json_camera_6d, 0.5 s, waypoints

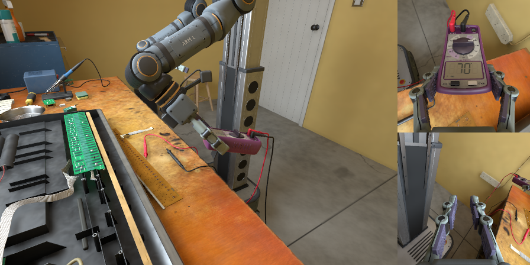R -70 -282 1029, 82 48 -31, -40 8 -91, 24. L 45 21 552, 70 64 31, 15 30 -94, 75. Camera 1178, 2 -88 -48
{"right": {"position": [-0.070, -0.282, 1.029], "rotation": [0.416, -0.871, -0.262, -0.400, 0.084, -0.913], "gripper": 0.024}, "left": {"position": [0.045, 0.021, 0.552], "rotation": [0.700, -0.704, -0.116, 0.146, 0.299, -0.943], "gripper": 0.075}}

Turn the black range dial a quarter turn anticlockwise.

{"right": {"position": [-0.070, -0.283, 1.030], "rotation": [0.415, -0.871, -0.262, -0.400, 0.084, -0.913], "gripper": 0.024}, "left": {"position": [0.009, 0.009, 0.451], "rotation": [0.765, -0.522, -0.377, -0.142, 0.434, -0.890], "gripper": 0.066}}
